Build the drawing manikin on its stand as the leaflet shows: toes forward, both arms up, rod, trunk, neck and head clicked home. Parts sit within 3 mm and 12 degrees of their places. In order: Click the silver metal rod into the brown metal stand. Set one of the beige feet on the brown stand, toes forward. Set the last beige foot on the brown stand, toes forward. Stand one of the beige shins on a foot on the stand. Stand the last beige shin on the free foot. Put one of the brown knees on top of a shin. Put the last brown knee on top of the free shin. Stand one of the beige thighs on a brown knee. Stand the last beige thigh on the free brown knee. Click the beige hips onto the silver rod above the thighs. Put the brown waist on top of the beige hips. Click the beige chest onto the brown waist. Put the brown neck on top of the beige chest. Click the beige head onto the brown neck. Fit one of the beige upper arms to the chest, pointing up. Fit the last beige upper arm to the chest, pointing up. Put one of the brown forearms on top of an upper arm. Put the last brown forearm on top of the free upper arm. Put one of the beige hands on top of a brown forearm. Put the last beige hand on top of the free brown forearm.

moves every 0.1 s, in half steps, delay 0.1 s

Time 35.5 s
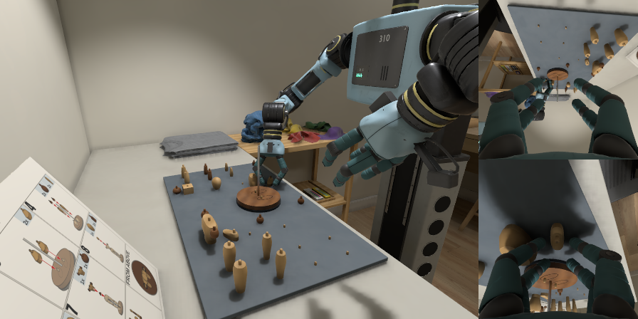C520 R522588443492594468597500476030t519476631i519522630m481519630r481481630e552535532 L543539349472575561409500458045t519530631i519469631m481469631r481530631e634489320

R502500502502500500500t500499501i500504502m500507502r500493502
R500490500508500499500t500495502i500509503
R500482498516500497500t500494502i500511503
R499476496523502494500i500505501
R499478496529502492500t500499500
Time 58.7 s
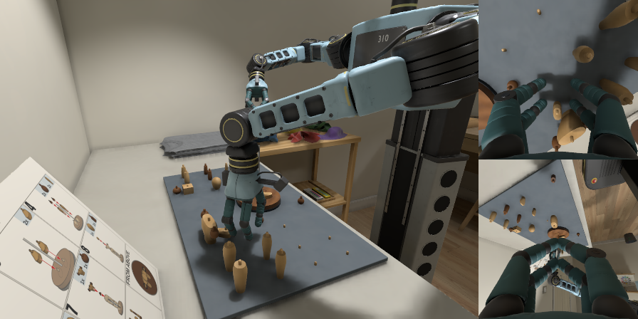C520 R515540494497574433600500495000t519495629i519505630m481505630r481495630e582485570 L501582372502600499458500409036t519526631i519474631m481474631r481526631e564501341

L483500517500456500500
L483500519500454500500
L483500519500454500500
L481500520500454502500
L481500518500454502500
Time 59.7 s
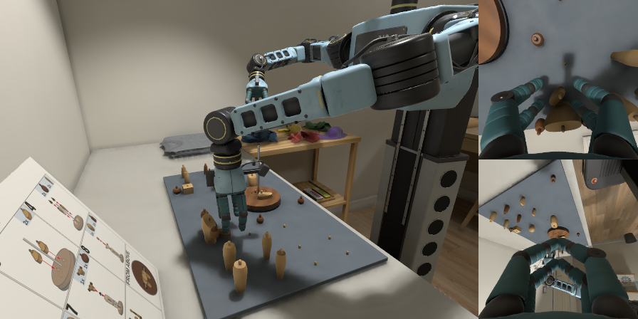C520 R515540494497575433600500495000t519495629i519505630m481505630r481495630e582485570 L492583380503600500523500403042t519529631i519471631m481471631r481529631e558503351

L495526505
L502532500
L504528499
L507518505
L510508512
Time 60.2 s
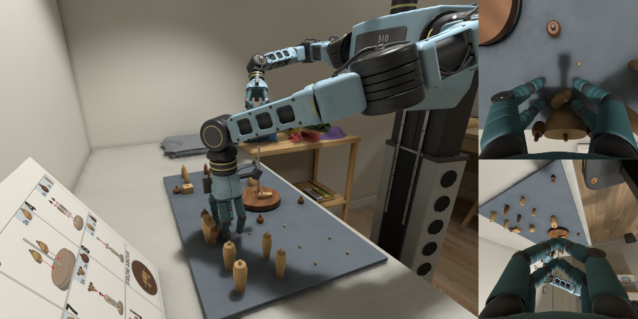C520 R515540494497574433600500495000t519495629i519505630m481505630r481495630e582485570 L490587382503600501536500407042t519529631i519471631m481471631r481529631e556506355

L515502515
L515500515
L515498515
L513498516
L511498516e495494505
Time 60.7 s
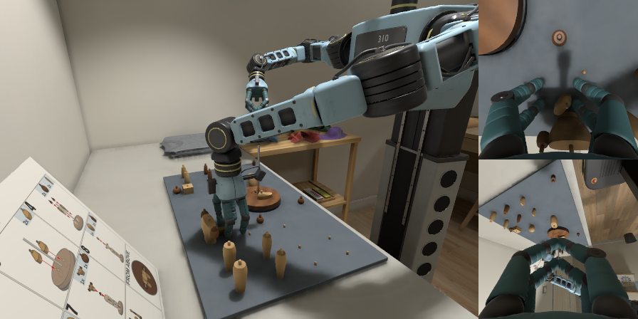C520 R515540494497574433600500495000t519495629i519505630m481505630r481495630e582485570 L492589385502600501536500407042t519529631i519471631m481471631r481529631e557506354

L507500515
L506500511
hold
hold
hold
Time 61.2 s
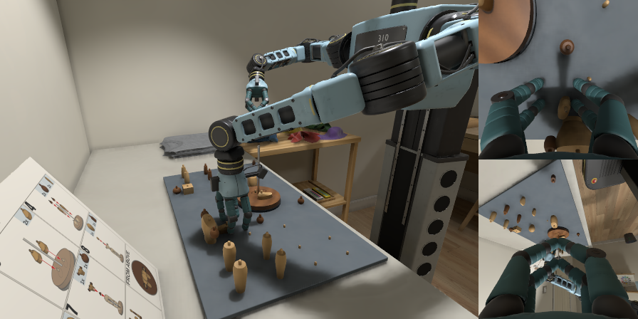C520 R515540494497574433600500495000t519495629i519505630m481505630r481495630e582485570 L494589388502600501536500407042t519529631i519471631m481471631r481529631e556506355

L499500482502516498500
L494500467502528498500
L492502467502526498500
L492502479500516500500
L494500491
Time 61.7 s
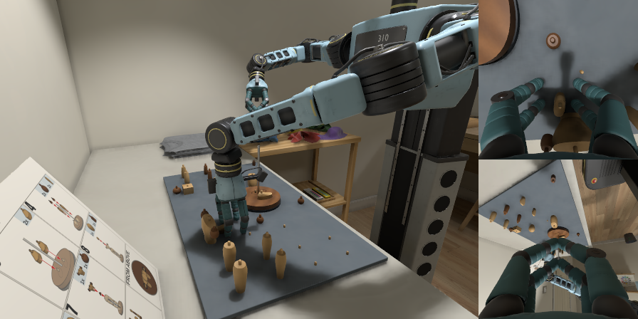C520 R515540494497574433600500495000t519495629i519505630m481505630r481495630e582485570 L493589384504600501525500403042t519529631i519471631m481471631r481529631e557506355

hold
hold
hold
Lt500494500i500506500m500505500r500495500
Lt500488500i500512500m500511500r500489500
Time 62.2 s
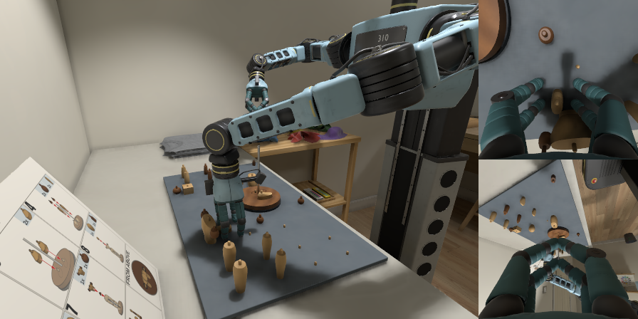C520 R515540494497574433600500495000t519495629i519505630m481505630r481495630e582485570 L492589383503600501523500403042t519529631i519471631m481471631r481529631e556506355

Lt500488500i500512500m500512500r500489500
Lt500489500i500511500m500511500r500489500
Lt500497499i500504499m500504499r500496499
Lt500494498i500509497m500509497r500491497
Lt500492497i500513495m500513495r500487495
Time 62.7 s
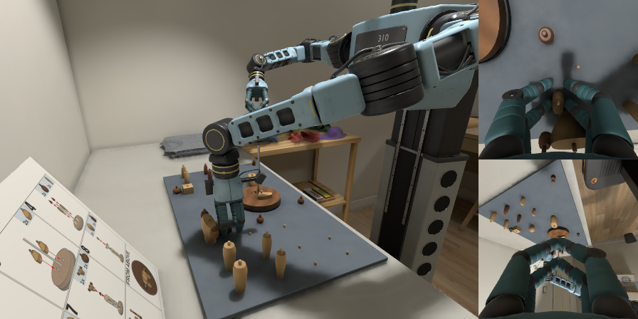C520 R515540494497574433600500495000t519495629i519505630m481505630r481495630e582485570 L492589383503600501523500403014t519515631i519485631m481483631r481517631e556506355

Lt500492497i500512495m500514495r500486495
Li500508497m500513495
Lt500498499
Li500503499
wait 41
L508498500
L516496501
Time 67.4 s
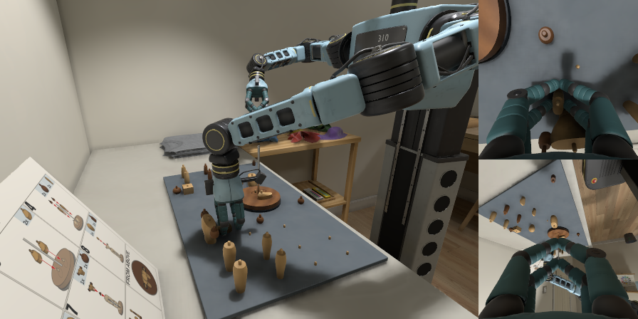C520 R515540494497574433600500495000t519495629i519505630m481505630r481495630e582485570 L492589383503600501523500403000t519508628i519495627m481485630r481515630e556506355

L525494501
L529492503500502500500
L522494506500514500500
L512496510500528500500
L503496514500538500500
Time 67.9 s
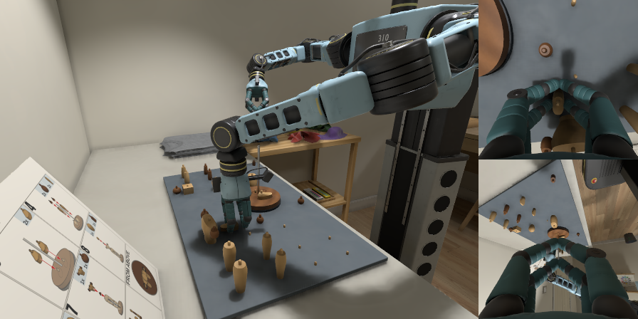C520 R515540494497574433600500495000t519495629i519505630m481505630r481495630e582485570 L496588384503600500519500402000t519508628i519495627m481485630r481515630e558505352

L499496516500542500500
L499496516500544500500
L499498516500544500500
L499498516502544500500
L497498515502544500500
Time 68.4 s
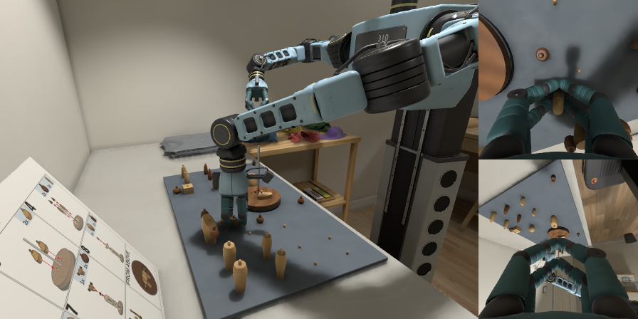C520 R515540494497574433600500495000t519495629i519505630m481505630r481495630e582485570 L495588388503600499487500401000t519508628i519495627m481485630r481515630e557505354

L497498515500544500500
L495496515500544500500
L495496517500542500500
L495496515500542500500
L495498517500542502500
